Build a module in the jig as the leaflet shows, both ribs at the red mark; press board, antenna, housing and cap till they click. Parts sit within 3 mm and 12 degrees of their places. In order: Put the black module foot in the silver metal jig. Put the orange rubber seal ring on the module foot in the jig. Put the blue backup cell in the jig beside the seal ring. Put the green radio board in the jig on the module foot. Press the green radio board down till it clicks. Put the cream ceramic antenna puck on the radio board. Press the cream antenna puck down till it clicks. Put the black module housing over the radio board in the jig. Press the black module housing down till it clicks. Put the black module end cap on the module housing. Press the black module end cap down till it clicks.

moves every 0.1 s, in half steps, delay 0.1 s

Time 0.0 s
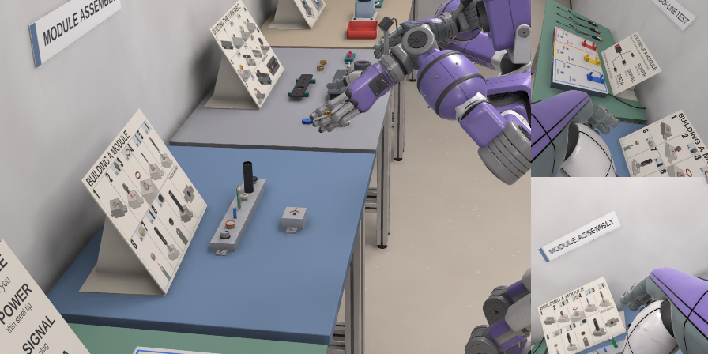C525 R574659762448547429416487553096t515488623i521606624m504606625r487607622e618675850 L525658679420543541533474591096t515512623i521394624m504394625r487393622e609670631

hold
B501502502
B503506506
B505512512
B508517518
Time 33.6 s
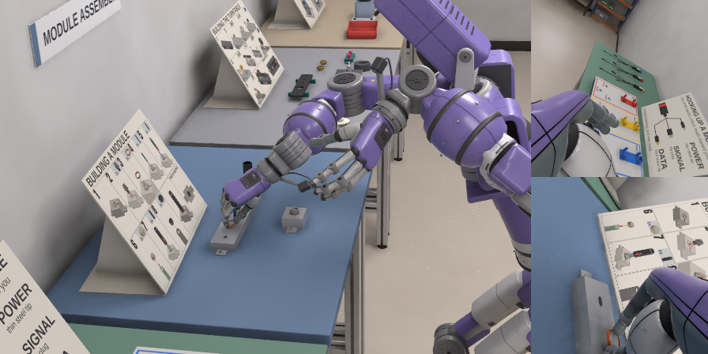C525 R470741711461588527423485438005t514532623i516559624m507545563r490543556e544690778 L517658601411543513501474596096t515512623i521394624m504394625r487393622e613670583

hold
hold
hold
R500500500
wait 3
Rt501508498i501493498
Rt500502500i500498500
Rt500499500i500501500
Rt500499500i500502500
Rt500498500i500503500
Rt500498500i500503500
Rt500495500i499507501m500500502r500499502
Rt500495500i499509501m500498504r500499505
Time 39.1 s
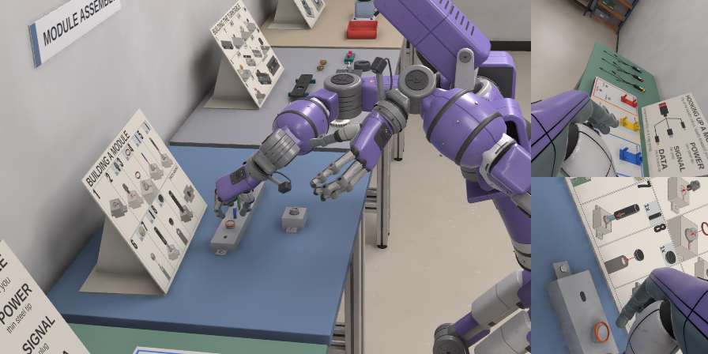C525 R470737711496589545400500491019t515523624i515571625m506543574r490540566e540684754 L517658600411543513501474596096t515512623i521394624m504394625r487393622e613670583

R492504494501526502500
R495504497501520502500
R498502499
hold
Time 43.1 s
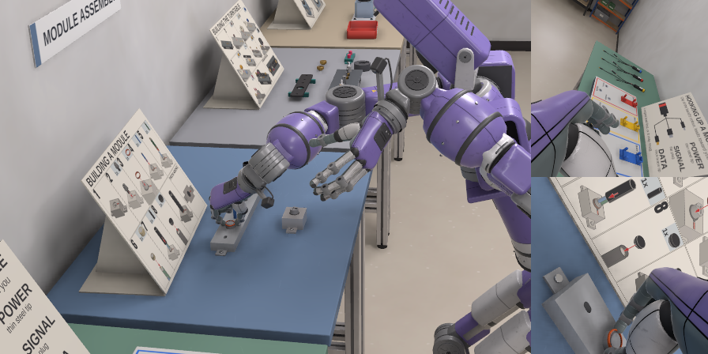C525 R469741711502589545400500505010t515529624i515563626m507545565r490542558e540687746 L517658600411543513501474596096t515512623i521394624m504394625r487393622e613670583

R500494500
hold
hold
hold
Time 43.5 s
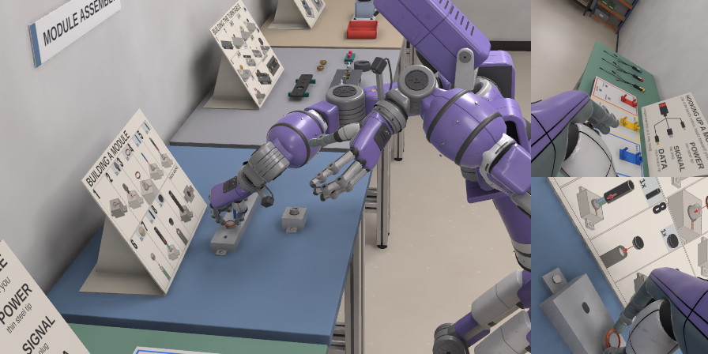C525 R469741711502589545400500505010t515529624i515563626m507545565r490542558e540687746 L517658600411543513501474596096t515512623i521394624m504394625r487393622e613670583

Rt501506499i501493498
Rt501503500i500496499m500499501
Ri500497499m500500502r500500501
R502502499t500497500i500501500m500500502r500499503
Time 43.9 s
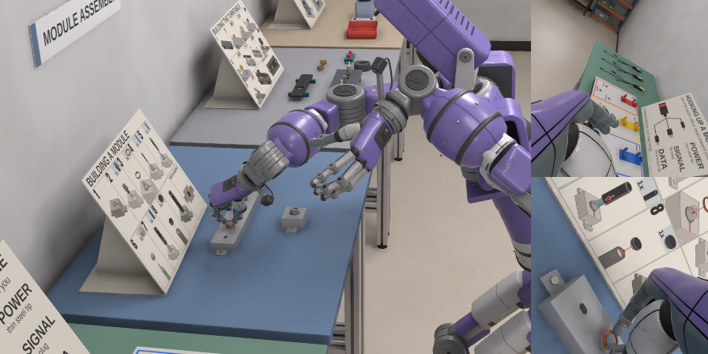C525 R469740710502589545400500505003t515534624i516560625m507544565r490542558e540686745 L517658600411543513501474596096t515512623i521394624m504394625r487393622e613670583

R502500499t500493501i499507501m500500502r500499505
R504494501t500490501i499511501m500498505r500498507
R509486504t500492501i499510500m500498505r500499505
R516488506t500495500i500505500m500499504
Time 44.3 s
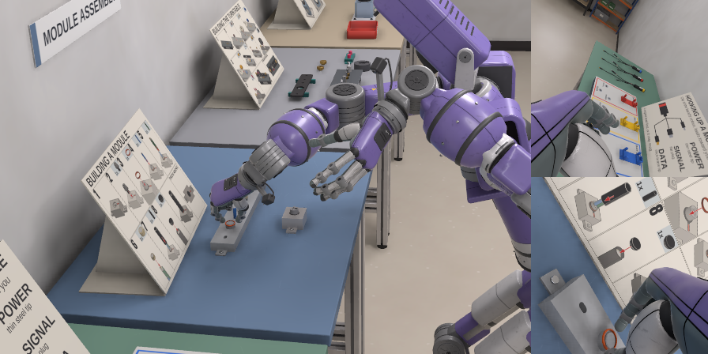C525 R471738711502589545400500505017t515524624i515570625m507542571r490540565e540685747 L517658600411543513501474596096t515512623i521394624m504394625r487393622e613670583

R521494509r500500501
R523498508m500500502
R521500507
R514502504m499501502
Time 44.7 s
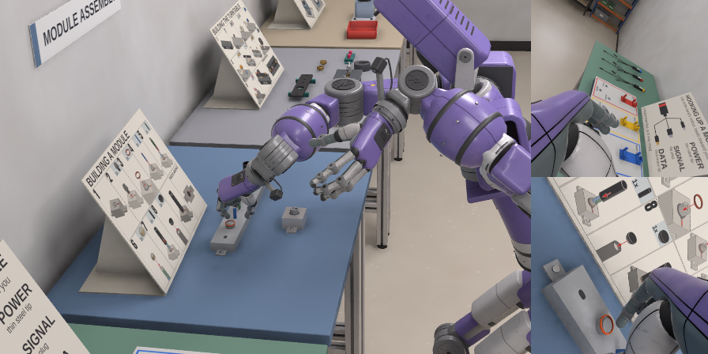C525 R475738712502589545400499505019t515523624i515571626m507542573r490540566e540684752 L517658600411543513501474596096t515512623i521394624m504394625r487393622e613670583

R505502503
R502502499
hold
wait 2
R500504500
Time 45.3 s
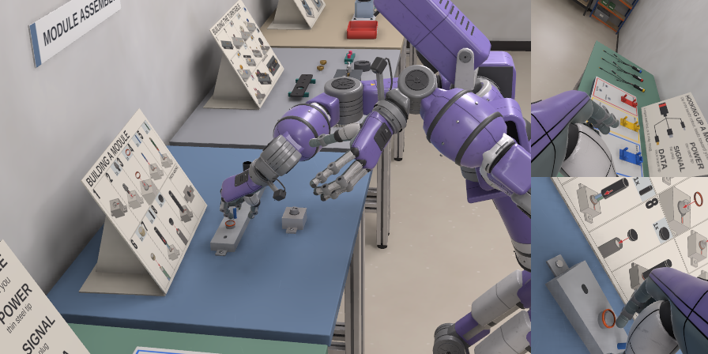C525 R476738712502589545400500505019t515523624i515571626m506543574r490540566e540684753 L517658600411543513501474596096t515512623i521394624m504394625r487393622e613670583

R500506500
R499510498
R499514498
R500516500
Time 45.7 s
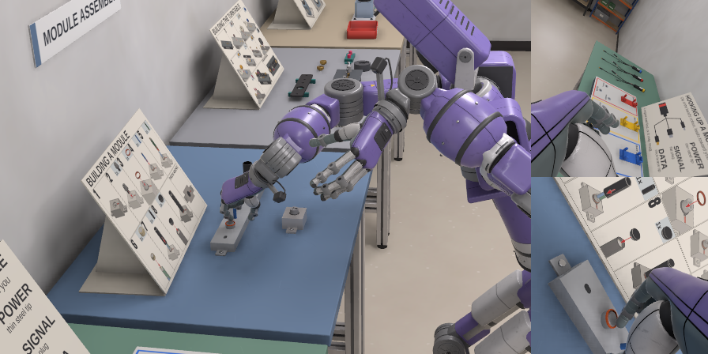C525 R476739712502589545400499505019t515523624i515571625m506543574r490540566e540685752 L517658600411543513501474596096t515512623i521394624m504394625r487393622e613670583

R502520501
R502520501i501500500
hold
hold
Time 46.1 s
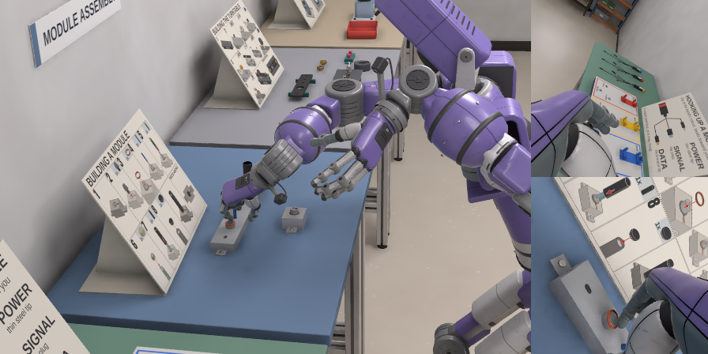C525 R476740712500589546400497506019t515523624i514571625m506543574r490540566e540685752 L517658601411543513501474596096t515512623i521394624m504394625r487393622e613670583

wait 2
R502508499
R502496499i502500501
R500490500
R498484501499498498500
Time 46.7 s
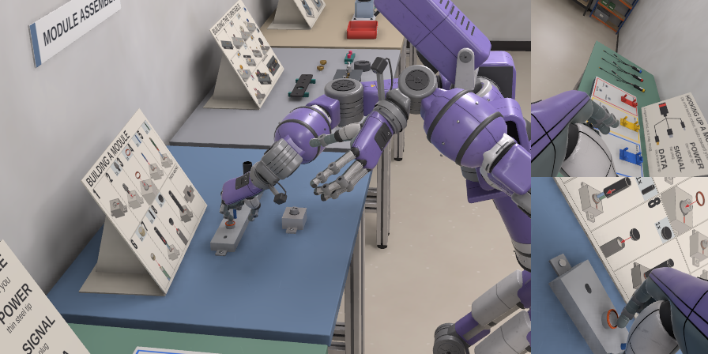C525 R476739712502589545400499505019t515523624i515571626m506543574r490540566e540685752 L517658601411543513501474596096t515512623i521394624m504394625r487393622e613670583

R489484497499488498500
R478490496499476498500i499500500
R474502495498470501500e500508521
R478512496498468501500
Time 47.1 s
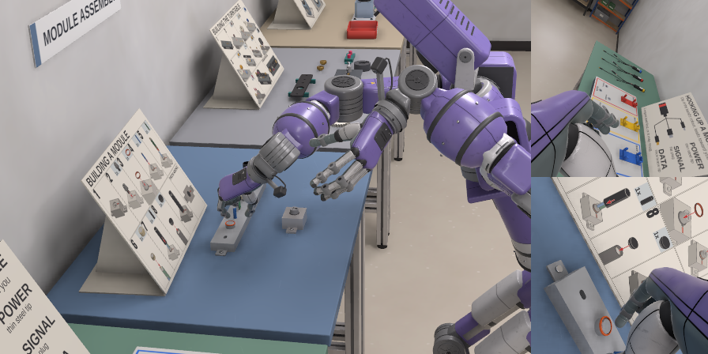C525 R472737711496589545400500490019t515523624i516571626m506543574r490540566e540684755 L517658600411543513501474596096t515512623i521394624m504394625r487393622e613670583

R487514497498474501500
R494510500498482501500
R500506500
hold
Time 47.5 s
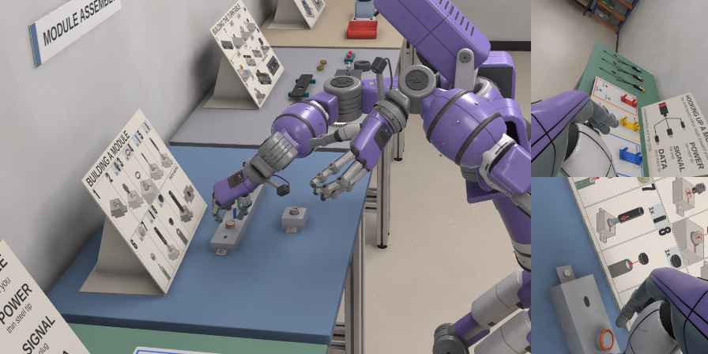C525 R470739711489590543403500476019t515523624i516571626m506543574r490540566e540685759 L517658601411543513501474596096t515512623i521394624m504394625r487393622e613670583

hold
R498508501
R498514501
R500512500
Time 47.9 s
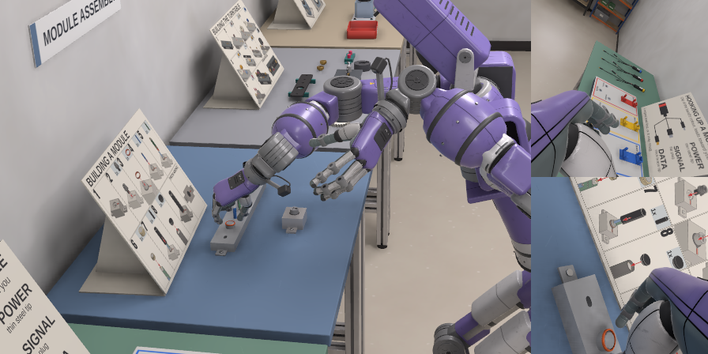C525 R469741711489590543403500476019t515523624i516571626m506543574r490540566e540686759 L517658600411543513501474596096t515512623i521394624m504394625r487393622e613670583

R500508500
hold
R500502500
hold
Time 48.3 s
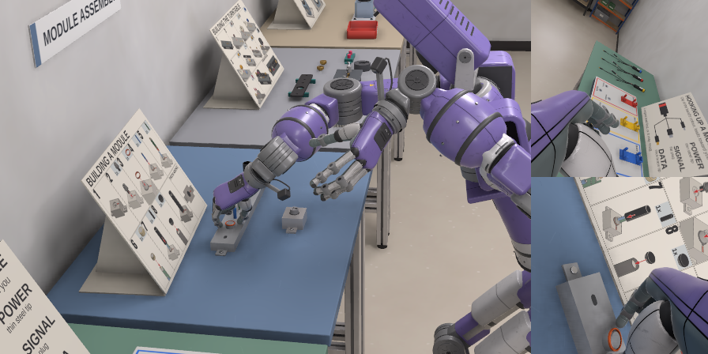C525 R469742711489590543403500476019t515523624i516571626m506543574r490540566e540687759 L517658600411543513501474596096t515512623i521394624m504394625r487393622e613670583

hold
Rt500505500i499494499
hold
Ri500494500
Rt500504500i500496500
Ri500496500
